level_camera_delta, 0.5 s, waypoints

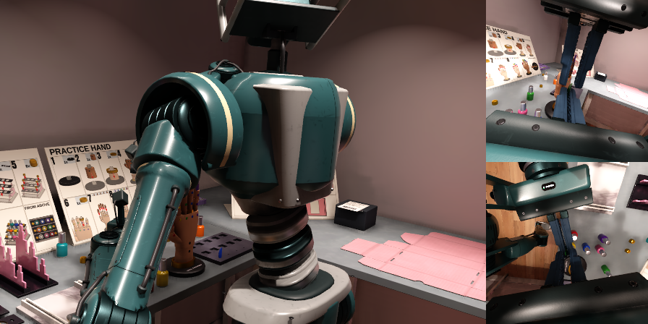R -172 309 1043, 0 100 0, -97 0 26, 12. L -171 343 1044, 26 0 97, 97 0 -26, 3. Base. Camera 527, 1 18 98, 100 -7 0

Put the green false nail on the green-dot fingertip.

R500507499 L500500500500500500497
